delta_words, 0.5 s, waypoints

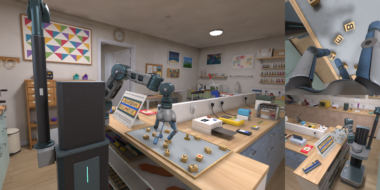R 134 321 745, 0 100 0, 85 0 -52, 27, tips 0 -23 157, 124 0 138, 0 23 157, -124 0 138. Base. Camera 417, 0 13 99, 100 -3 0

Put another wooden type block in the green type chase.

R right 0 tipaway 0 open 1t500500500i500500500m500500500r500500500 B388500498
